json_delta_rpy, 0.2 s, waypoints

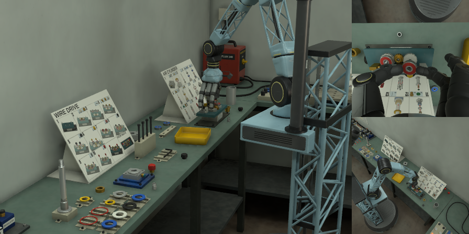R 547 -163 118, 0 -1 -100, -16 99 -1, 29, tips 0 -29 158, 30 94 176, 0 23 160, -30 95 177. Base. Camera -812 2098 809, 55 -78 -28, -82 -57 -1

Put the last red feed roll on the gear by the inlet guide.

{"arm": {"position": {"x": 0.2, "y": -1.1, "z": -7.9}, "rotation": {"roll": 0.1, "pitch": 0.0, "yaw": -0.1}, "grip": 0.09, "thumb": {"thumb_x": 0.0, "thumb_y": 9.1, "thumb_z": -4.3}, "index": {"index_x": 0.0, "index_y": 0.1, "index_z": -0.1}, "middle": {"middle_x": 0.0, "middle_y": -12.1, "middle_z": -5.4}, "ring": {"ring_x": 0.0, "ring_y": -0.1, "ring_z": 0.1}}}
